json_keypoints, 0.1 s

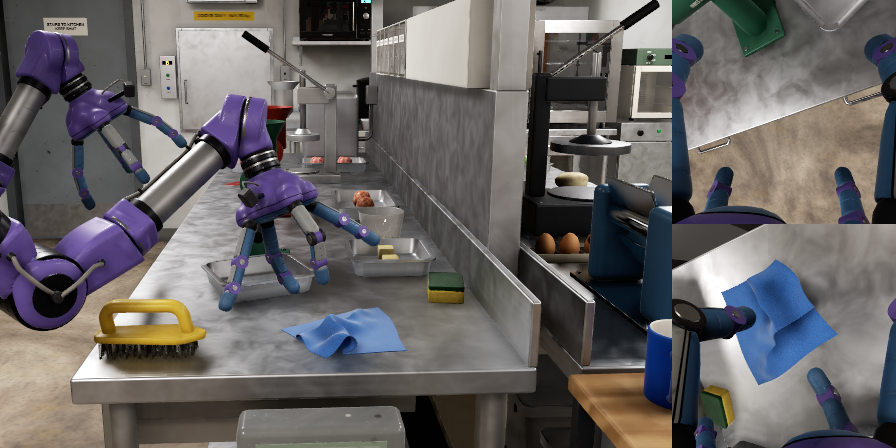R 641 -352 971, 10 -42 -90, 23 89 -39, 86, tips 0 -52 179, 140 0 163, 0 53 179, -145 0 158. L 629 152 1092, 47 -23 -85, -37 -93 5, 195, tips 0 110 179, 110 0 179, 0 -110 179, -110 0 179. Camera -88 -1166 1308, 68 70 -22, 71 -70 0
{"right": {"points": [628.8, -301.5, 1079.1, 629.3, -399.6, 992.1, 653.5, -305.1, 950.3], "thumb": [0.0, -52.2, 179.4], "index": [139.6, 0.0, 163.2], "middle": [0.0, 53.4, 179.4], "ring": [-145.4, 0.0, 157.9]}, "left": {"points": [573.3, 180.2, 1194.2, 589.5, 52.5, 1097.1, 668.8, 252.5, 1086.2], "thumb": [0.0, 109.7, 178.8], "index": [109.8, 0.0, 178.8], "middle": [0.1, -109.8, 178.8], "ring": [-109.8, 0.0, 178.8]}}

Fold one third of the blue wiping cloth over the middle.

{"right": {"points": [631.5, -313.9, 1077.6, 633.5, -424.9, 992.5, 655.7, -292.3, 941.5], "thumb": [0.0, -72.4, 179.4], "index": [146.0, 0.0, 157.2], "middle": [0.0, 71.6, 179.0], "ring": [-145.7, 0.0, 157.7]}, "left": {"points": [573.5, 180.4, 1194.1, 589.7, 52.7, 1097.0, 668.9, 252.7, 1086.1]}}
